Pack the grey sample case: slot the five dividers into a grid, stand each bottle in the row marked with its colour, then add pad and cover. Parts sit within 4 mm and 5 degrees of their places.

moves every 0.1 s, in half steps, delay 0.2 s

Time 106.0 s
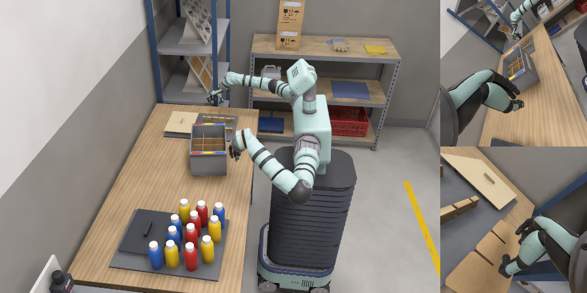C537 R482809785499600491401500513032t513508592i513570593m505537562e576768766 L510755576496600505540506408012t512473605i517448605m504449606e568739505

hold
R500516500
R500534500
R499538498
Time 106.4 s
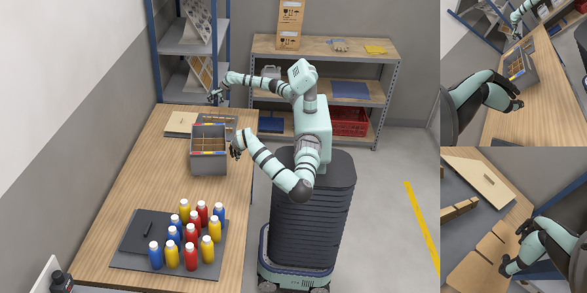C537 R482811785499600490401500513032t513508592i513570593m505537562e575769765 L510755576496600505540506408012t512473605i517448605m504449606e568739505

R501534497
R501520497
R502504499
hold
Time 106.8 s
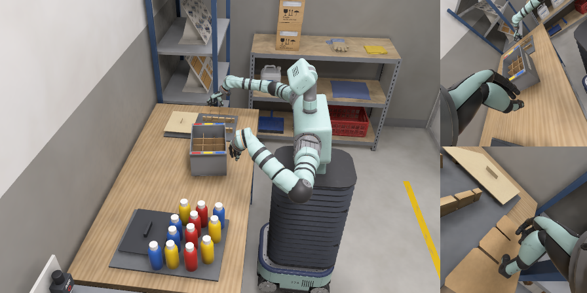C537 R482818785499600490401500513032t513508592i513570593m505537562e574773764 L510755576496600505540506408012t512473605i517448605m504449606e568739505

hold
hold
R501506497501500497500
R501516497503498495500
R501518497
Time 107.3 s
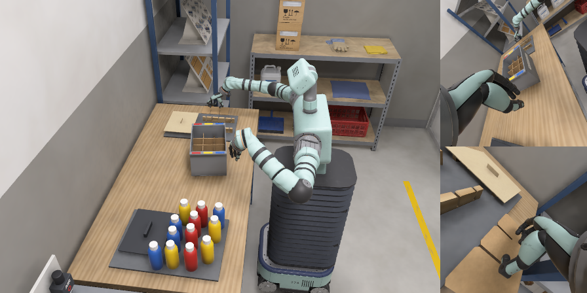C537 R482819785500600491401501513032t513508592i513570593m505537562e574773764 L510755576496600505540506408012t512473605i517448605m504449606e568739505

R501514496501500497500
R501510497
R502506499
R502502499
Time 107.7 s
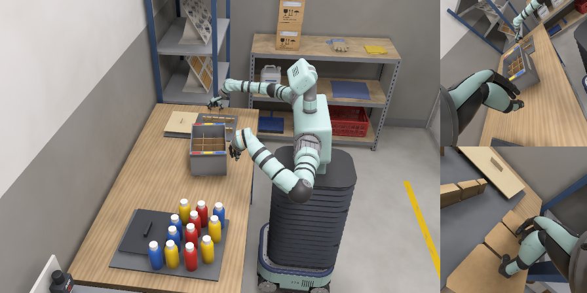C537 R482823784502600492401503512032t513508592i513570593m505537562e573774763 L510755576496600505540506408012t512473605i517448605m504449606e568739505

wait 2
R502500499
R502502499
R502504499i499500500
hold
R504504499
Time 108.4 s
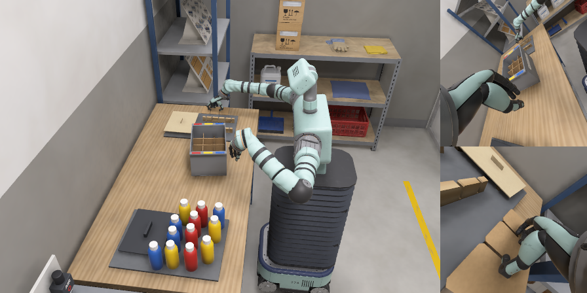C537 R482824784502600492401503512032t513508592i513570592m505537562e573775762 L510755576496600505540506408012t512473605i517448605m504449606e568739505

R506504498
R508504498i500501501
R508504500
R508504500
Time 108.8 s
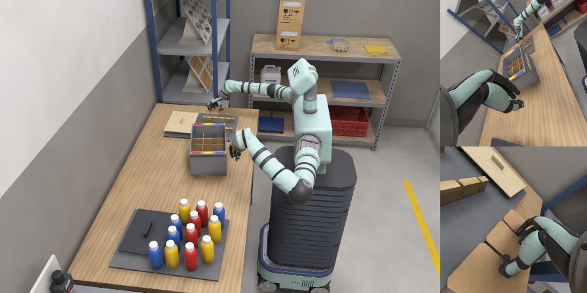C537 R482824784502600492401503512032t513508592i513570592m505537562e573775763 L510755576496600505540506408012t512473605i517448605m504449606e568739505

R508506500
R508506500500500500500
R506506500501500504500i500498501
R506506500502500506500
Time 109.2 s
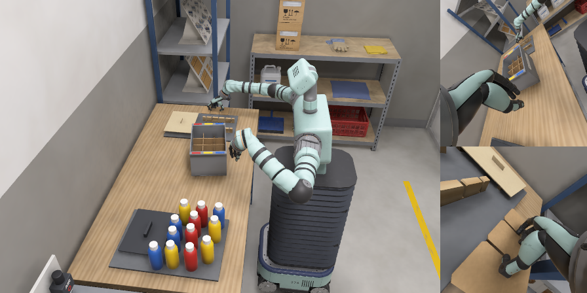C537 R483824784501600492401502512033t513509591i512572592m505537562e575775763 L510755576496600505540506408012t512473605i517448605m504449606e568739505

Rt499499500
R504504501t500504499
hold
hold
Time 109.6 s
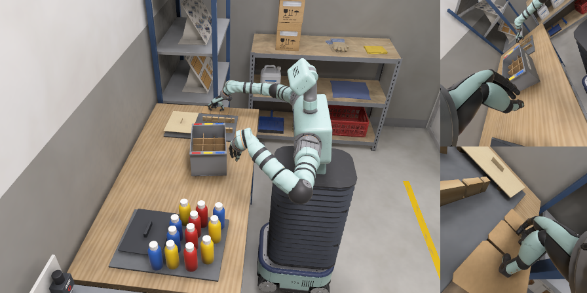C537 R483824784499600493401499513032t513510591i512573593m505537562e576775764 L510756576496600505540506408012t512473605i517448605m504449606e568739505

R504504499i500497500
Rt500504500i501494500m500500498
Rm500500497
hold
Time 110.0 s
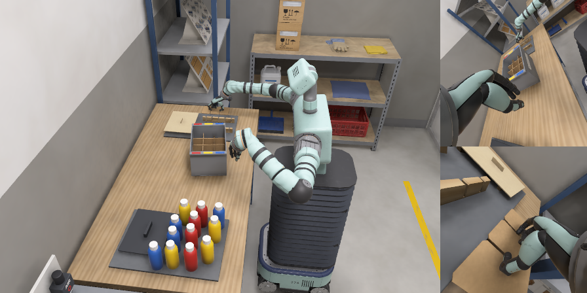C537 R483824784498600493401499512030t513512590i512573592m505537562e577776764 L510755576496600505540506408012t512473605i517448605m504449606e568739505

Rm500500497
hold
hold
R502496499m501500497
R504490499
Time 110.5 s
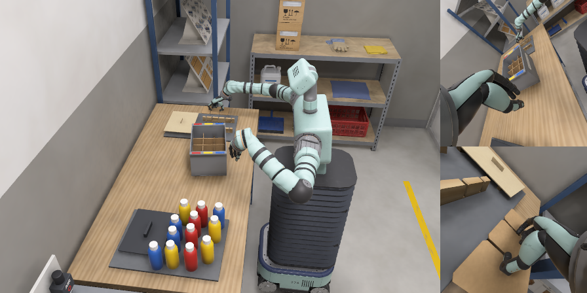C537 R483824784498600493401499513029t513512591i512573592m505537558e576775764 L510755576496600505540506408012t512473605i517448605m504449606e568739505

R503474497
R505454494500502500500m500501498
R507442487500508500500
R509438476499514498500
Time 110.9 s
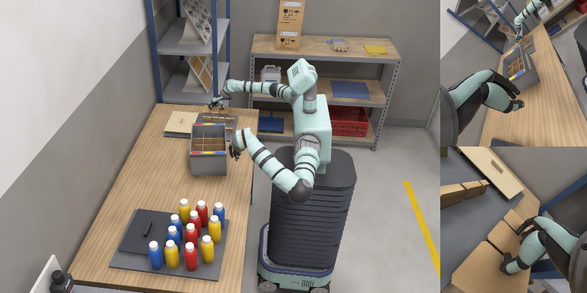C537 R483819784498600493401499513030t513512591i513572593m506537555e578773765 L510755576496600505540506408012t512473605i517448605m504449606e568739505

R516444464499522498500
R519456452502530499500
R522470443501534497500
R523480439501536497500i500497499
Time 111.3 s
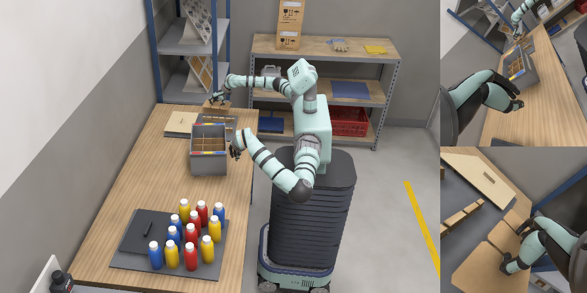C537 R486808776498600494404500529027t513514591i513569593m506538554e583765769 L510755576496600505540506408012t512473605i517448605m504449606e568739505

R523490439501538497500t501503499i500497498
R520496448499530498500t500498500i500498499m500499508
Rt500499500i500496499m500499507
R503496495499504498500t500497500i500500501
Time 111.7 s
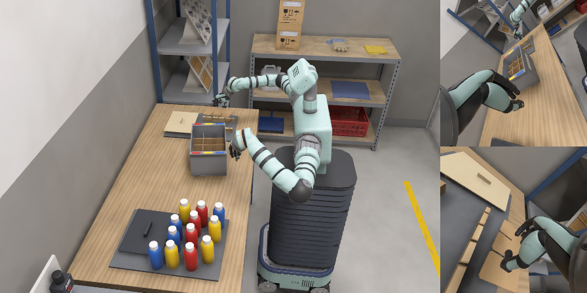C537 R491806763498600496416501554022t513516590i513564591m506537558e585761769 L510755576496600505540506408012t512473605i517448605m504449606e568739505

Rm500500503
Rt500499500
R501496504500498500500i500501500
R496496516499492503500
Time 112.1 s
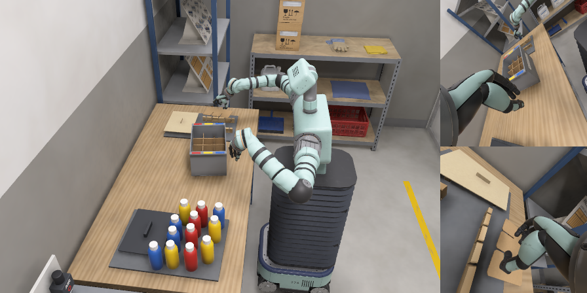C537 R491806763499600496416501554024t513514590i513564592m506537562e584761769 L510755576496600505540506408012t512473605i517448605m504449606e568739505

R490500530496484501500
R484508545492476502500
R482518551492472502500t499496501i499504500
R484534545495478504500t500494501i500505500
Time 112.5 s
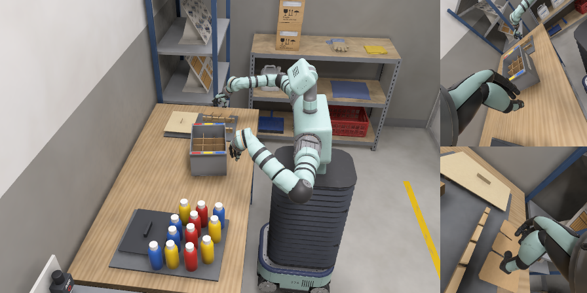C537 R488807769499600493410502544024t513514590i513565592m506537563e584762769 L510755576496600505540506408012t512473605i517448605m504449606e568739505

R489542533497484503500i500505500
R496542516
R501532504500496500500
R503514501
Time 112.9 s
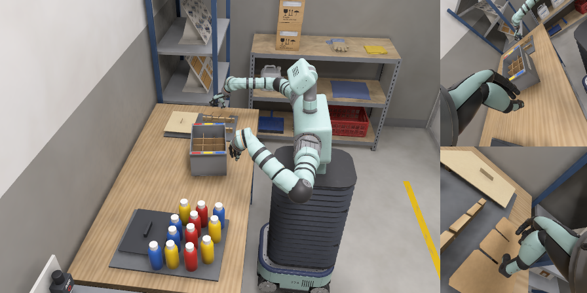C537 R485816777499599489405502532032t513508591i513570592m506537563e582768767 L510755576496600505540506408012t512473605i517448605m504449606e568739505

R502502499
hold
hold
R501506497
R501514497499500498500
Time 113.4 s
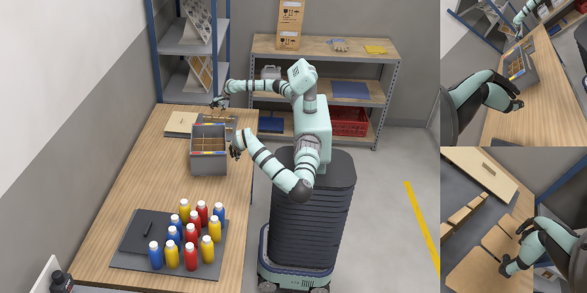C537 R485818777499599489405503531032t513508591i513571592m506537563e581769767 L510755576496600505540506408012t512473605i517448605m504449606e568739505

R501516497499500496500
R499514498
R499510498
R501506497
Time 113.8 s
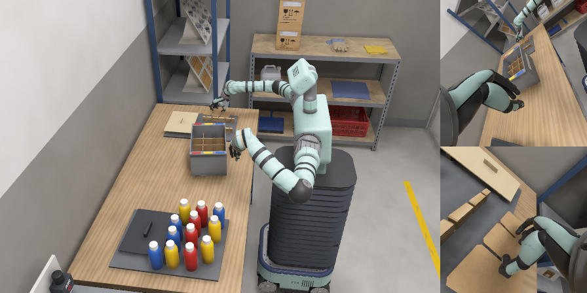C537 R485822776501599489405505531032t513508591i513571592m506537563e580771766 L510755576496600505540506408012t512473605i517448605m504449606e568739505

hold
hold
R502498499
hold
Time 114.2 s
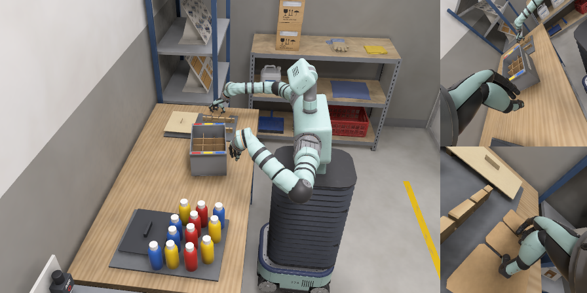C537 R485823776501599489405504531032t513508591i513571592m506537563e580772766 L510755576496600505540506408012t512473605i517448605m504449606e568739505

hold
R502498499i499500501
R502500499
R502502499
R504504499
Ri500500501
R506502498
R508502498
R508504498
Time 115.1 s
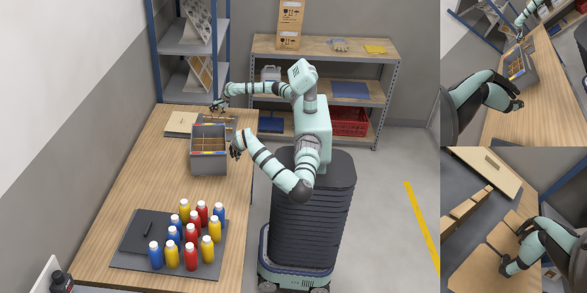C537 R485823776500599489405504531032t513508591i513570592m506537563e581772766 L510755576496600505540506408012t512473605i517448605m504449606e568739505

R508504498
R508502498
R508504498499500503500
R508504500499500504500
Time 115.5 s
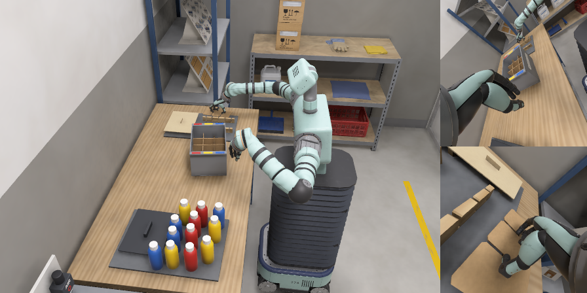C537 R486823776500599489405504531033t513509591i512572592m506537563e581772766 L510755576496600505540506408012t512473605i517448605m504449606e568739505

R519504500501500504500i501497500
R528504502t499498501
R534504502i500496500
R534504502499500498500i500498500
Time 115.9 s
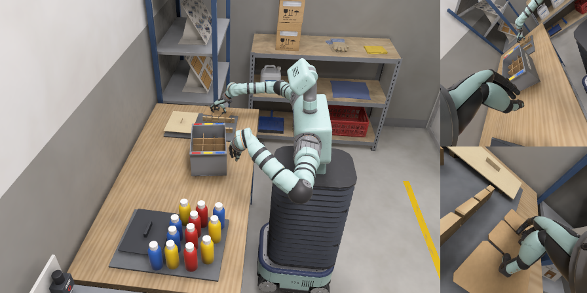C537 R488823776498599489405501532032t513510591i513572593m506537563e586771768 L510756576496600505540506408012t512473605i517448605m504449606e568739505

R534504502501500497500
R533504505t500498501i500499499
R533504506
R535504506
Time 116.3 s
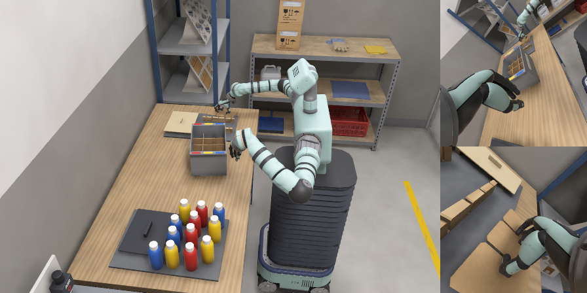C537 R495824776498599490405502532031t513509592i513571593m506537563e591768769 L510755576496600505540506408012t512473605i517448605m504449606e568739505

R535504506t499497501
R534504508500500500500
R533504511
R531506511t499497501i500499500
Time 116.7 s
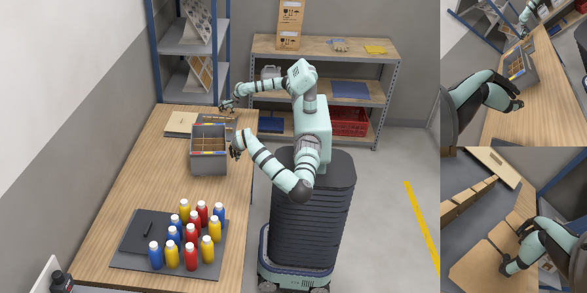C537 R501824778499600490405502532032t513509592i513570592m506537563e597764771 L510755576496600505540506408012t512473605i517448605m504449606e568739505

R531506511502500499500
R531506513
R530504516
R528504515
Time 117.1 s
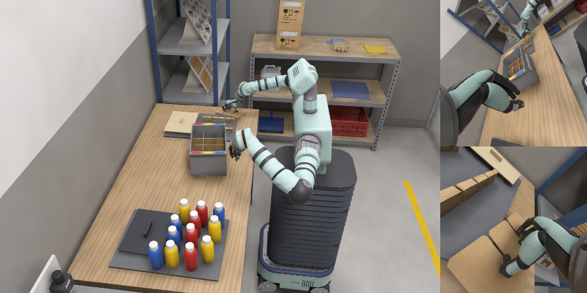C537 R508824781499600491405502532034t513507592i512571592m506537563e601760771 L510756576496600505540506408012t512473605i517448605m504449606e568739505

R518504509i501498500
Rt498499500i501498500
hold
Rt497499500i500497499
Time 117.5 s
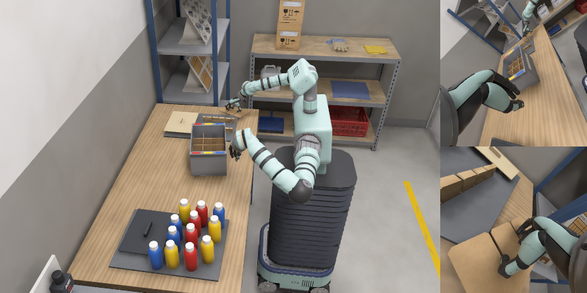C537 R511824782499600491405502532034t514507592i513571592m506537563e604758772 L510755576496600505540506408012t512473605i517448605m504449606e568739505

R505504503t497500500
R508506506t496500500
R512506511i501497500
R514506512t496501500
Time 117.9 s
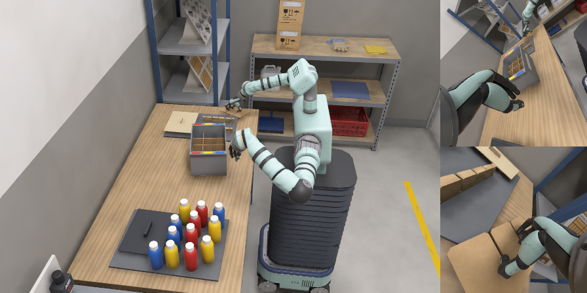C537 R512824783499600491405502532034t514507592i512571592m506537563e604758772 L510755576496600505540506408012t512473605i517448605m504449606e568739505

R515506514
R513506515
R512506513t496501500
R510506512504498501500t496502500
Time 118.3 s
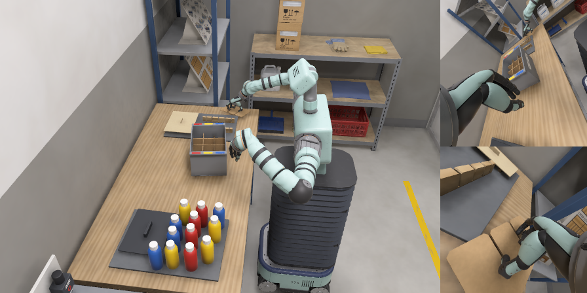C537 R514825785499600491405502532033t513507592i513570592m506537563e605757772 L510755576496600505540506408012t512473605i517448605m504449606e568739505

R509508510511498501500i500497500
R509504508513500500500t500501500i500499500
R508502506512500498500i499501500
R509502508t502499501i499502501
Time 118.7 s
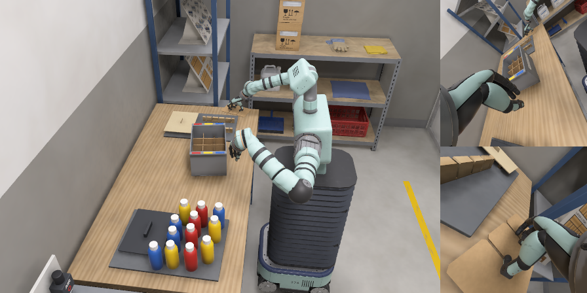C537 R515826787500600497405501532030t510509591i513568592m506537563e606756772 L510755576496600505540506408012t512473605i517448605m504449606e568739505

R509502510t502499501
R510504512
R512504511i500502501
Rt500498501
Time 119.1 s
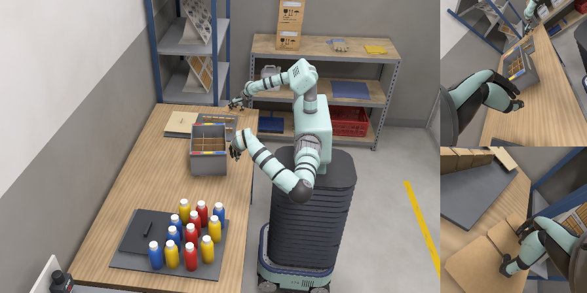C537 R516825789500600500405500532031t513509592i513569592m506537563e606756772 L510755576496600505540506408012t512473605i517448605m504449606e568739505

hold
Ri499501500
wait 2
R506504505500504500500t500498500
R506504506500506500500
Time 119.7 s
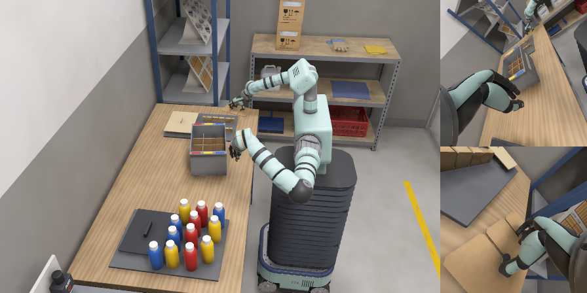C537 R517825790500600500405500532032t513509592i512571592m506537563e607755772 L510756576496600505540506408012t512473605i517448605m504449606e568739505

R506504506500508500500t499497501i500499500
R506504506500508500500
R506504506501508502500
R506504506501508502500t498498501
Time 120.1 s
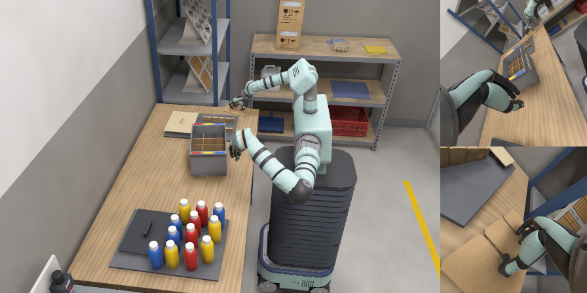C537 R517825791500600500407500537033t514508592i512570592m506537563e607755772 L510755576496600505540506408012t512473605i517448605m504449606e568739505

R505502503
R503500501
R502494499
R502488499
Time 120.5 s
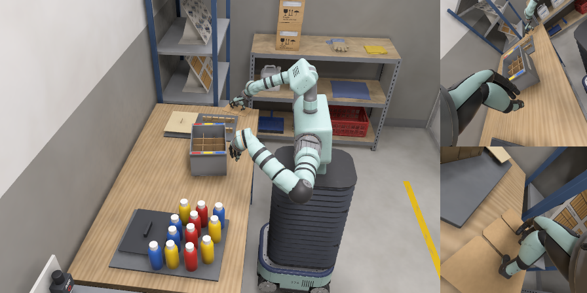C537 R518825791500600500408500540033t513507592i512570592m506537563e607754772 L510755576496600505540506408012t512473605i517448605m504449606e568739505

R501474497t500501500
R501460497
R504448499
R502440499t501501499
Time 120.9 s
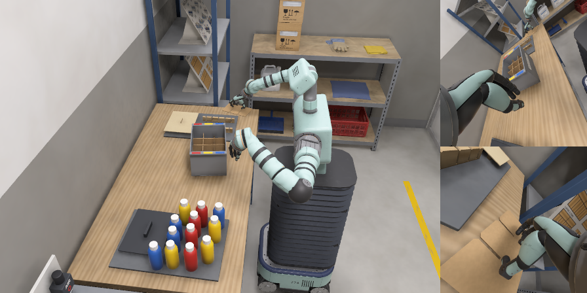C537 R518819791500600500408500540033t512508592i512570592m506537563e607749772 L510755576496600505540506408012t512473605i517448605m504449606e568739505

R502444499
R502454499
R501472497
hold
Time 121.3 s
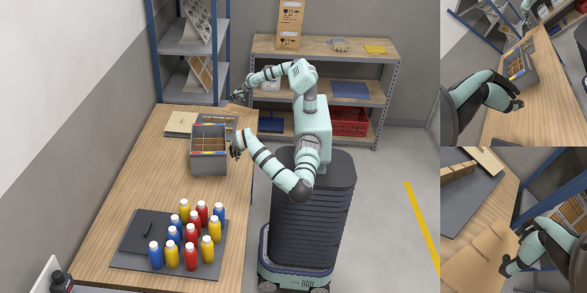C537 R518809791500600500408500540032t513508591i512570592m506537563e606736770 L510755576496600505540506408012t512473605i517448605m504449606e568739505

hold
hold
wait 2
R504496499
hold
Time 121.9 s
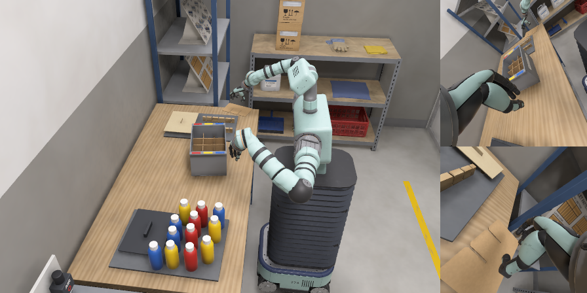C537 R518809791500600500408500540032t513509591i512570592m506537563e605735770 L510755576496600505540506408012t512473605i517448605m504449606e568739505

R504496501
hold
R504496499
R506496498e503504501
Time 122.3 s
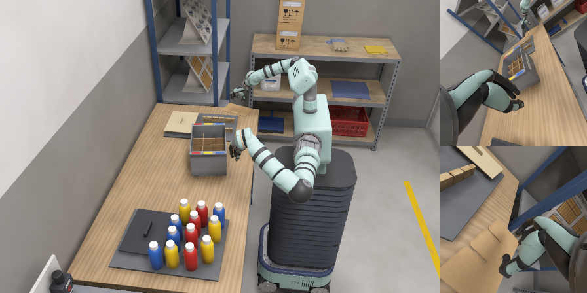C537 R518809791500600500408500540032t513509591i512570592m506537563e605734770 L510755576496600505540506408012t512473605i517448605m504449606e568739505

R516498497e513504500
R528498496e532520503
R544498493
R555496494
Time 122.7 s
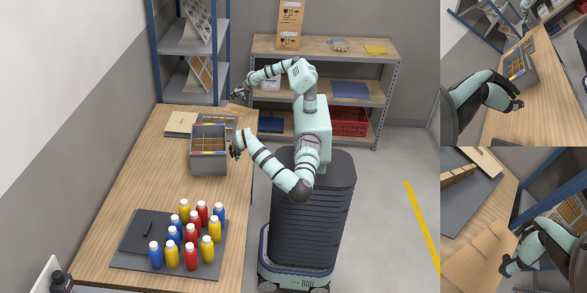C537 R520809791500600500408500540032t513509591i512570592m506537563e609736770 L510756576496600505540506408012t512473605i517448605m504449606e568739505

R549496495
R532496496
R516496497
hold
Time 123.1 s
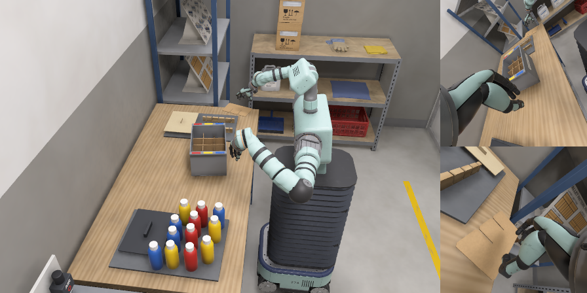C537 R530809790499600500408499540032t513508591i512570592m506537563e622745769 L511755576496600505540506408012t512473605i517448605m504449606e568739505

R501498497
hold
B500499501
B497493506
